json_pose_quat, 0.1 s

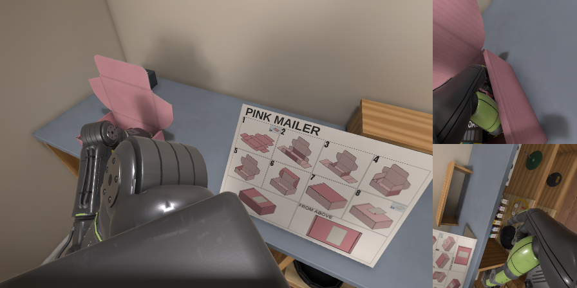R 315 -315 130, 11 99 -12, 83 -16 -53, 72, tips 15 -12 123, 15 106 123, 6 44 75, -10 41 66, -21 39 59. L 2 595 18, -7 9 -99, -76 -65 0, 62, tips 14 -9 124, 21 -85 125, 4 -86 126, -12 -86 122, -28 -83 109. Base. Head 66 48. Camera 49 71 579, 27 61 -74, 91 -41 0
{"right": {"position": [0.315, -0.315, 0.130], "rotation": [0.561, -0.676, -0.323, -0.352], "gripper": 0.072, "thumb": [0.015, -0.012, 0.123], "index": [0.015, 0.106, 0.123], "middle": [0.006, 0.044, 0.075], "ring": [-0.010, 0.041, 0.066], "little": [-0.021, 0.039, 0.059]}, "left": {"position": [0.002, 0.595, 0.018], "rotation": [0.026, -0.906, 0.419, 0.053], "gripper": 0.062, "thumb": [0.014, -0.009, 0.124], "index": [0.021, -0.085, 0.125], "middle": [0.004, -0.086, 0.126], "ring": [-0.012, -0.086, 0.122], "little": [-0.028, -0.083, 0.109]}, "base": [0.000, 0.000, 0.000], "head": [1.152, 0.837]}

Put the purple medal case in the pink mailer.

{"right": {"rotation": [0.561, -0.677, -0.323, -0.351], "index": [0.016, 0.105, 0.124], "ring": [-0.010, 0.041, 0.065]}, "left": {"position": [0.002, 0.595, 0.017], "rotation": [0.025, -0.906, 0.419, 0.054], "gripper": 0.077, "thumb": [0.015, 0.000, 0.124], "index": [0.021, -0.096, 0.125], "middle": [0.004, -0.089, 0.125], "ring": [-0.012, -0.089, 0.122], "little": [-0.028, -0.090, 0.108]}}
